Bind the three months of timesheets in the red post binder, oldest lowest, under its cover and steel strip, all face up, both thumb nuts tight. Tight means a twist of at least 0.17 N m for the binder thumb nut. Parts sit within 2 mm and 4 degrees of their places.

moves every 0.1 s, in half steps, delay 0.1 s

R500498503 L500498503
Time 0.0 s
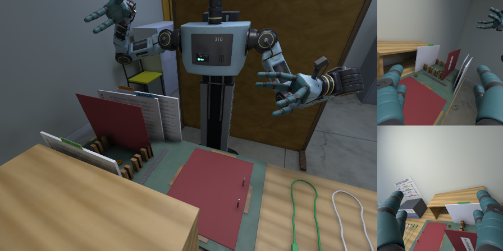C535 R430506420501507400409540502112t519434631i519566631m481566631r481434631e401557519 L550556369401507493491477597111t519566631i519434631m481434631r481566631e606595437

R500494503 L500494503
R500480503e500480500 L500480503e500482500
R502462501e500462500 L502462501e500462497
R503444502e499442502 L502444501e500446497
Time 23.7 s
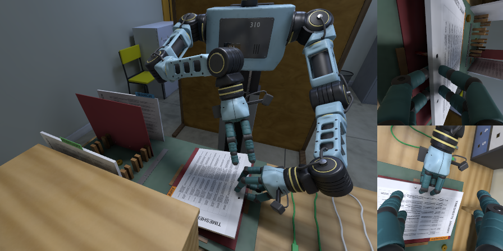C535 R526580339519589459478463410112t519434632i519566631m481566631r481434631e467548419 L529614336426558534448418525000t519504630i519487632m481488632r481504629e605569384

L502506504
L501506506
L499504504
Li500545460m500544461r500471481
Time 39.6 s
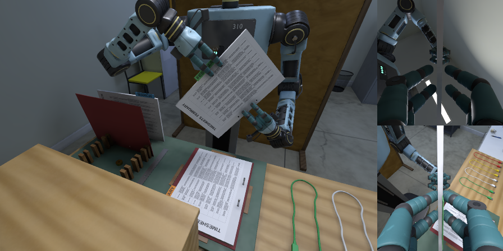C535 R512541386571570502511492401000t518492630i519508631m481508631r481492630e423543426 L542577387429429496511494401015t518514631i519483631m481487631r481516631e611589454

Lt500495500i500505500m500506500r500495500
Lt500499500i500506500m500501500r500495500
Lr500495500
Li500506500r500499500
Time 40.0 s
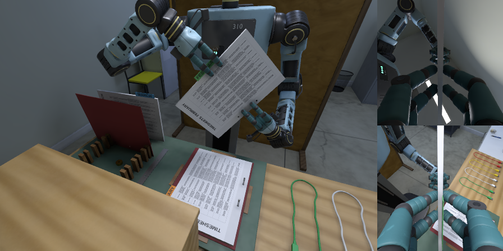C535 R512541386571570502510492401000t518492630i519508631m481508631r481492630e423543426 L542577387429429496511494401005t518510632i519489631m481490632r481511631e611589454

Lt500492497i500509496m500513495r500490496
Lt500481491i500525486m500529484r500474485
Lt500472483i500536472m500540470r500462471
Lt500471481i500538469m500541467r500460468
Li500538469
Lt500473482
Rt500514493i500476486m500477487r500522487
Rt500501500i500501500m500499500r500499500
Rt500498500i500502500m500502500r500498500
Rt500496500i500504500m500504500r500496500
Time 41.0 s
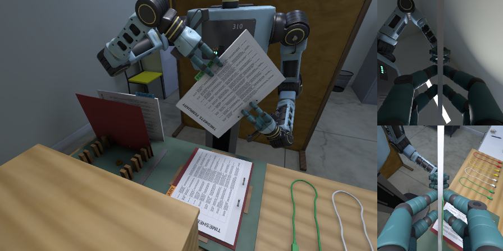C535 R512541386571570502510492401003t518491631i519510631m481509631r481490630e423543426 L542577387429429496511494401000t518508630i519492631m481492631r481508631e611589454

Rt500490499i500510499m500511499r500490500
R500500503t500486500i500514499m500514499r500486500
Rt500490501i500510500m500511500r500490501 L500496503499500502500
Ri500505500m500505500
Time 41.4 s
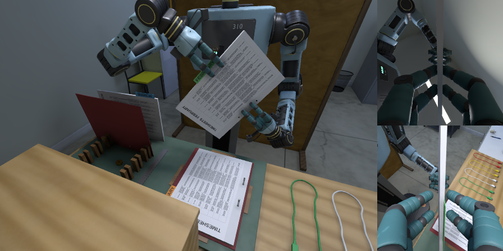C535 R512541386571570502510492401025t518479631i519521631m481520631r481480631e423543426 L542578387429430496511494401000t518508630i519492631m481492631r481508631e611589454

Rt500499500
hold
R498496503
R493492503
R482480502
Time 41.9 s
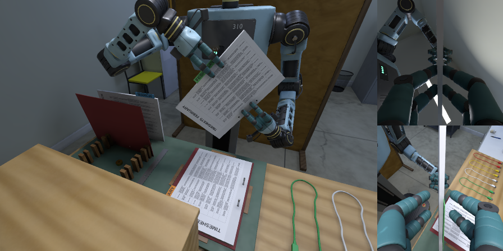C535 R511541386571570502510492401030t518477631i519523631m481523631r481477631e423543426 L542577387429430496511494401000t518508630i519492631m481492631r481508631e611589454

R466464500 L500498500
R455454495500500503500 L501500496494500498500
R449450488502500504500 L499500487486498492500
R457462477504500508500 L498504472472496485500
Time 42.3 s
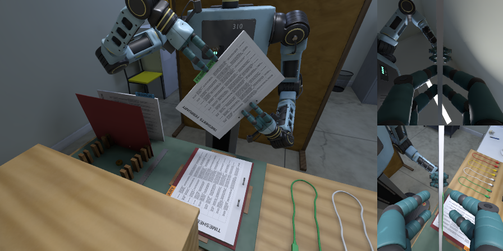C535 R506535385571570502510492401030t518477631i519523631m481523631r481477631e422541427 L542578387428430497511492401000t518508630i519492631m481492631r481508631e611589454

R471478465505502511500 L497506456457494477500
R487496456503504512500 L494512439445492473500
R501512451502506514500 L491516427438492473500
R510524448500506514500 L487520419433492474500
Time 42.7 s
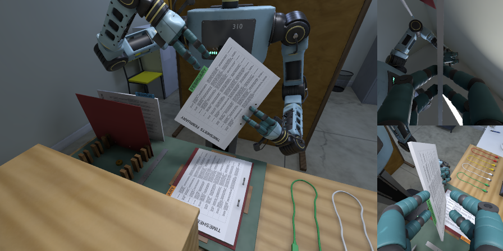C535 R501532379567574503510495401030t518477631i519523631m481523631r481477631e423537424 L541580379420441510512468406000t518508630i519492631m481492631r481508631e612590444

R517534446498508516500 L483522414430494474500t500474483i500538468r500461467
R522542445496508519500t500488500i500512500m500512500r500488500 L479526409427496478500
R528550444494510518500t500476500i500524500m500524500r500476500 L477530405427498482500
R531556443493510520500t500467500i500534500m500534500r500466500 L474534403427498485500
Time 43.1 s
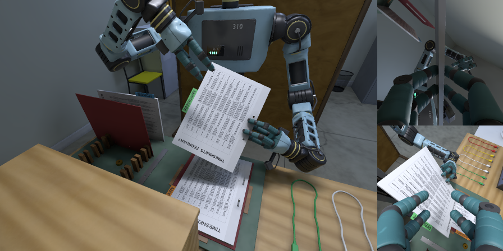C535 R503538370560580501507496400041t518471631i519528631m481528631r481472632e427536419 L538585366413460528507433427000t518508630i519492630m481492631r481509631e609590424

R534562443492512519500t500468500i500534500m500534500r500467500 L473536404426500486500i500537470
R535566444490512520500r500477498 L473536407426500486500
R537568445490512520500r500488498 L474536410426500484500
R538570444489510522500i500504499r500495499 L476536414427498482500t500473483i500536471m500539469r500460467
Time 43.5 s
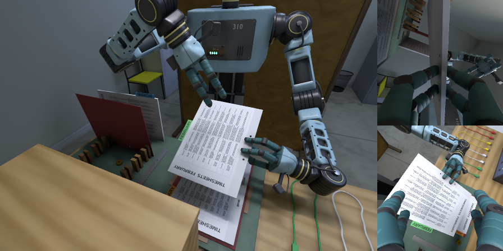C535 R508548360551586495502493400112t518435631i519564632m481564632r481437632e433536414 L533592350411481541502408460000t518509630i519493630m481493631r481509631e601582402

R540570445489510522500 L478536420430498482500
R538572444489510522500 L484538437436500476500
R538572446488510521500 L490542456446500469500
R536572447486510522500 L493544475459500461500
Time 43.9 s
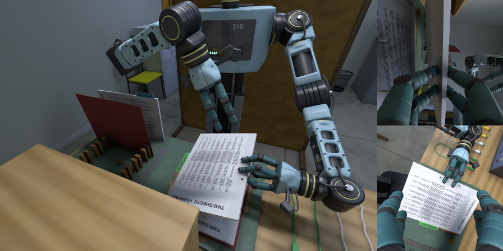C535 R514560350540591489497489401112t518434631i519566631m481566631r481434631e440536408 L530599337410507543491400497000t518509630i519493629m481493631r481509631e592568385

R537572448486510522500 L498542489469500458500
R537572448486510522500 L498538499476500458500i500536472r500459465
R534570448486510520500 L498532503479498458500
R529560457487510518500 L498524503481498462500
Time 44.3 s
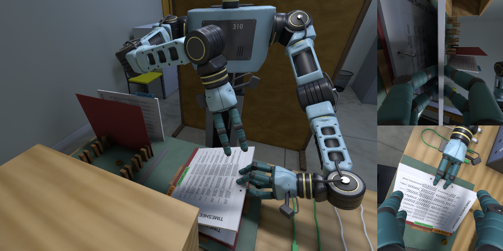C535 R519572341528594481494482402112t518434631i519566631m481566631r481434631e449537404 L529607335415534540469406515000t518508630i519492630m481492631r481508631e594567384

R520546468488508513500 L497520505482498463500t500474484i500538469r500461467
R514530480 L497514505485500470500t500475485i500539468m500541467r500462468
R507516490495502504500 L497510505489500475500
L497506505492500484500t500477486m500542465r500463470
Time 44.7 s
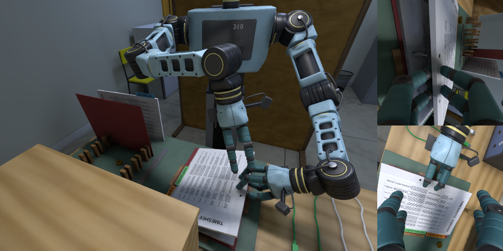C535 R523579335520595476492477403112t518434631i519566631m481566631r481434631e456537401 L529611335423554536452416523000t518506629i519490631m481491632r481506629e598569386

hold
L500500503496500495500t500478488i500541467r500464472
hold
hold
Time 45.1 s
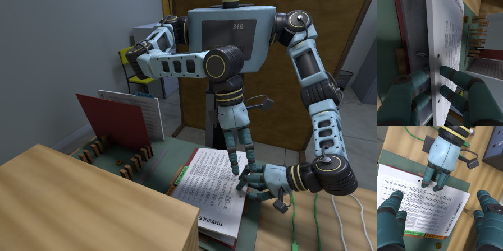C535 R523580335520595475492476403112t518434631i519566631m481566631r481434631e457538401 L529612335426558534448419525000t518505628i519490632m481490632r481506629e599569386

hold
hold
Li500541465m500543464r500465472
R498498503
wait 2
R498498503 L499500504500502497500
L498500506500506497500
L500502507500508497500t500479488i500542464m500543463r500465473
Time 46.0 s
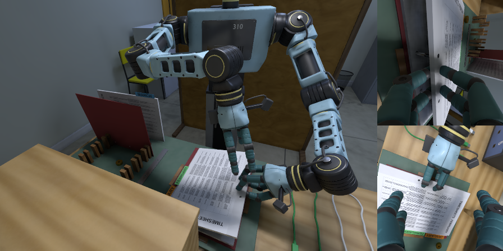C535 R523580335520595475492476403112t518434631i519566631m481566631r481434631e457538401 L529612335426558534447419525000t518505629i519490632m481490632r481506629e599569386

L500502507498508499500
L500502507498500499500
L498502506498492499500t500480490r500465474
L498504506500494497500
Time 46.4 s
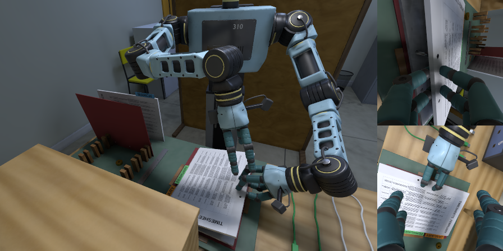C535 R523580335520595475492476403112t518434631i519566631m481566631r481434631e457538401 L529612335427558536448419527000t519505628i519489632m481490632r481506629e598568386

L497506505
L492506504
L490508503
L496506499498502499500
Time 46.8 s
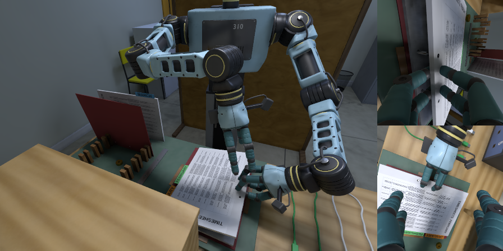C535 R523580335520595475492476403112t518434631i519566631m481566631r481434631e457538401 L529613336426558534447419525000t519506629i519490632m481490633r481506629e599569387

L502504497498504499500i500542463m500544462r500466475
L507500500500502497500
L509500504500500497500
L507502507498500496500
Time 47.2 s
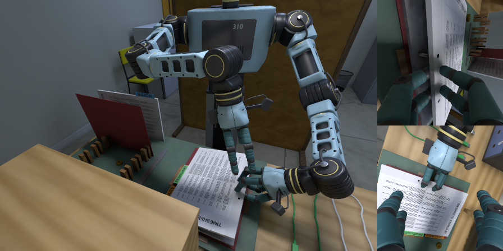C535 R523580335520595475492476403112t518434631i519566631m481566631r481434631e457538401 L529614335426558535448418526000t519506629i519490632m481490633r481506629e598568386

L501502508498502496500
L496502509498500496500
L493502507500496497500
L493502503500498497500
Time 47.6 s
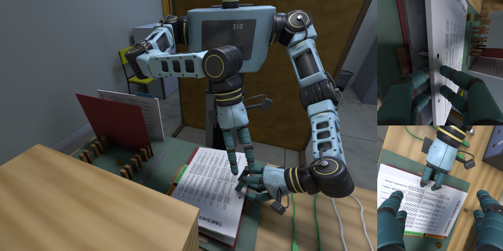C535 R523580335520595475492476403112t518434631i519566631m481566631r481434631e457538401 L529614336426558535448418526000t519506629i519490632m481490633r481506629e599569386

L497500498t500480490i500543462m500544461r500466476
L501502498
L503504500
L503506502
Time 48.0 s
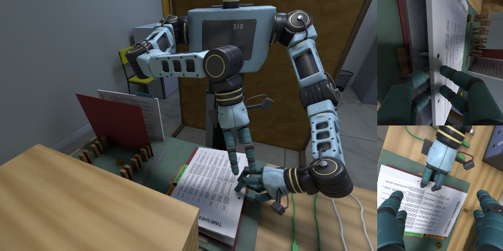C535 R523580335520595475492476403112t518434631i519566631m481566631r481434631e457538401 L529615336426558535448418525000t518506629i519490632m481490633r481506629e598569386

L500508503
Lt500481490i500543461m500544460r500467477
L498504503498502496500
hold
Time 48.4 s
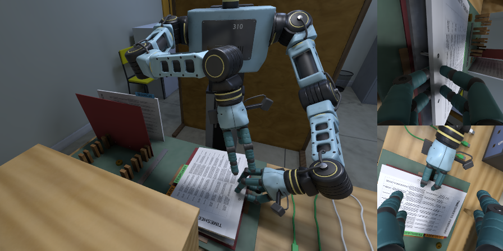C535 R523580335520595475492476403112t518434631i519566631m481566631r481434631e457538401 L529616335426557535448418525000t519506629i519490632m481490633r481506629e598569386

hold
L499500504498500496500
hold
hold
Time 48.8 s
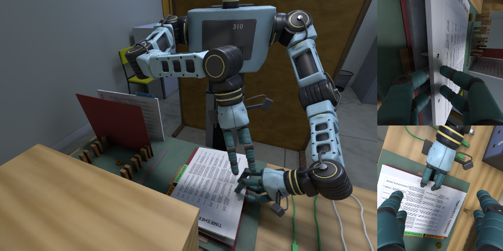C535 R523580335520595475492476403112t518434631i519566631m481566631r481434631e457538401 L529616336426557535448418525000t519506629i519490632m481490633r481506629e598569386

hold
Lt500490496i500527484m500527484r500482491
L499500502496500492500t499500500i500499500m500501500r500501500
L499502502495500487500t500502500i500498500m500498500r500502500
L499502502493500483500t500504500i500497499m500497499r500504500
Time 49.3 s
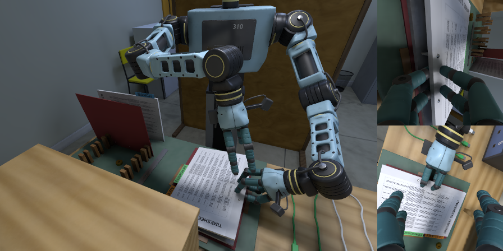C535 R523580335520595475492476403112t518434631i519566631m481566631r481434631e457538401 L529617336427559535447419526003t518506629i519487633m481488634r481507629e598569386

L503502500491500479500t500505500i500497499m500498499r500504500
L508500499489498477500m500499499r500504500
L518500496491498479500
L526498491493500485500t501500500m500500499r500500501e502494497
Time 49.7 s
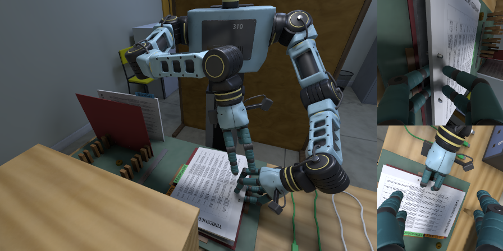C535 R523580335520595475492476403112t518434631i519566631m481566631r481434631e457538401 L530617335434568531439427529012t518511629i519483632m481484633r481511629e599569386

L534494487497500490500t500499500r500499500
L538486485i500501499
L538470485m500499499
L537454487498500499500t500502501m500499499r500502501
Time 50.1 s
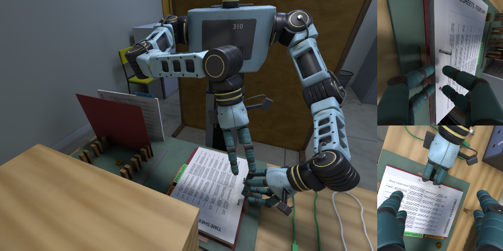C535 R523580335520595475492476403112t518434631i519566631m481566631r481434631e457537401 L535617333437572530435431530011t518511629i519483632m481484632r481511629e601568386

L527444490t500504502i500501500m500500499r500503502
L516446494r500504502
L508462499m500501500
Lt500501500m500501500
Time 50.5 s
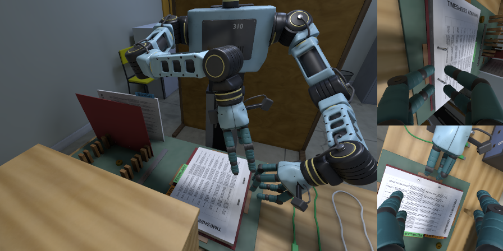C535 R523580335520595475492476403112t518434631i519566631m481566631r481434631e457537401 L539609331438572529434431531014t518514631i519484631m481483631r481514631e605565385

Lt500501500
Lr500501500
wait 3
L498498503
L497498505
hold
